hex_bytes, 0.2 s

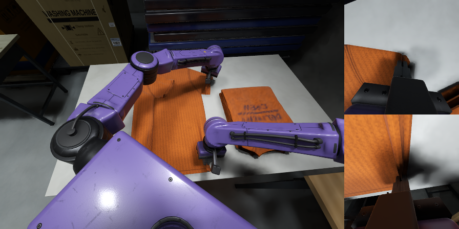R 145 567 99, 2 97 -25, 100 0 8, 3. L 228 565 591, 18 93 33, 88 0 -47, 3. Base. Head 34 60. Camera 584, 0 87 50, 100 0 0

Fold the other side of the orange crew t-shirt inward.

7E47E57A47F37F8802FEE8477DD6EB7E285D7E5FFF800800800800800
